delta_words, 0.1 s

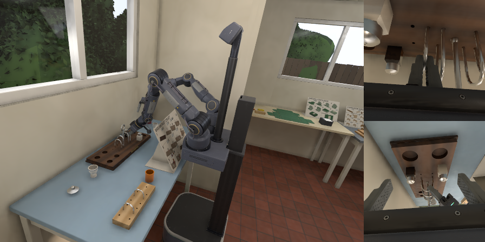R -250 537 1450, -17 82 -55, 95 0 -30, 107. L -314 633 1209, -59 79 19, -31 0 -95, 5. Base. Camera 721, 4 37 93, 99 -11 0

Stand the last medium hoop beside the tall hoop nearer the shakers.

R right 0 L up 1 open 15 B500500500
